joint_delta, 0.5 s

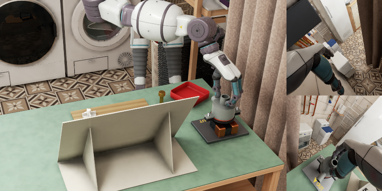R joints 92 17 -78 74 59 -59 24, 865 100 146, 0 0 -100, 83 56 0, 36, tips 22 30 153, 33 87 154, 9 86 154. L joints 34 46 37 87 49 -95 -27, 572 776 199, 0 0 -100, -100 0 0, 119, tips 21 13 152, 30 -130 154, 6 -130 154. Torso joints 514. Camera 2231 -368 1035, -84 11 -53, 12 99 2

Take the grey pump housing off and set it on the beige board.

R500500500500500500500473t500504499i500496499m500496499
